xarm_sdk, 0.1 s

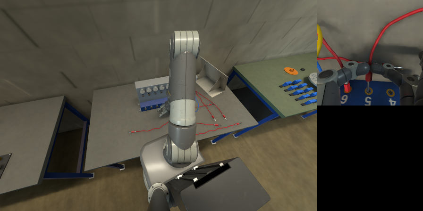R 425 -180 834, 7 -8 -99, 20 98 -6, 0, tips 0 -13 159, 30 109 169, 0 10 161, -30 109 168. Base. Head -24 56. Camera 5 128 1698, 51 -22 -83, -40 -91 0
arm.set_servo_cartesian([425.2, -180.3, 833.7, -176.4, 4.7, 168.9])
arm.set_gripper_position(0)
arm.move_thumb(0.0, -13.0, 158.7)
arm.move_index(30.3, 109.1, 168.7)
arm.move_middle(0.0, 9.7, 161.3)
arm.move_ring(-30.3, 109.5, 168.5)
base.move(0.0, 0.0, 0.0)
head.move(-23.8, 56.5)

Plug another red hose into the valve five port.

arm.set_servo_cartesian([426.1, -180.7, 832.6, -176.5, 4.2, 168.9])
arm.move_thumb(0.0, -0.1, 150.6)
arm.move_index(30.3, 107.9, 169.3)
arm.move_middle(0.0, -11.4, 147.3)
arm.move_ring(-30.3, 107.5, 169.5)
base.move(0.3, 0.0, 0.0)
